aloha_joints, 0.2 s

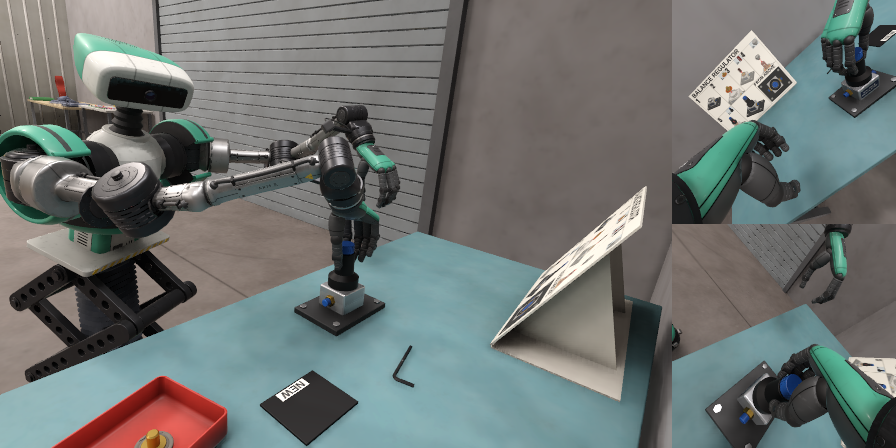R joints 103 15 -58 38 97 -91 -62, 673 -97 112, 1 0 -100, 9 100 0, 31, tips 15 23 125, 21 69 126, 4 69 125, -13 69 122, -27 69 110. L joints 98 39 -55 79 73 -82 7, 660 175 163, 0 0 -100, -88 47 0, 45, tips 15 -17 125, 21 -76 126, 4 -76 125, -12 -76 122, -28 -79 109. Torso joints 154. Camera 849 -761 399, -27 91 -31, 95 31 7
[1.714, 0.672, -0.966, 1.379, 1.281, -1.440, 0.125, 0.46, 0.015, -0.017, 0.125, 0.021, -0.076, 0.126, 0.004, -0.076, 0.125, -0.012, -0.076, 0.122, -0.028, -0.079, 0.109, 1.791, 0.269, -1.009, 0.662, 1.689, -1.586, -1.075, 0.33, 0.015, 0.023, 0.125, 0.021, 0.069, 0.126, 0.004, 0.069, 0.125, -0.013, 0.069, 0.122, -0.027, 0.069, 0.110, 0.154]

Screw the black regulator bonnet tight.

[1.714, 0.673, -0.966, 1.379, 1.281, -1.439, 0.124, 0.47, 0.015, -0.017, 0.125, 0.021, -0.076, 0.126, 0.004, -0.076, 0.125, -0.012, -0.077, 0.122, -0.028, -0.079, 0.109, 1.791, 0.267, -1.009, 0.661, 1.688, -1.586, -1.074, 0.15, 0.018, 0.054, 0.114, 0.020, 0.055, 0.121, 0.004, 0.064, 0.122, -0.013, 0.068, 0.122, -0.027, 0.069, 0.110, 0.154]
